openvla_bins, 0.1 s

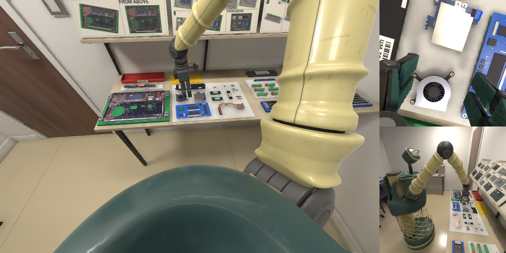R -18 -211 743, 14 56 81, 9 81 -58, 75. Base. Head -27 54. Camera 540, 0 -59 -81

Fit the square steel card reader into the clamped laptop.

142 128 131 128 126 129 170 128 128 128 128 128
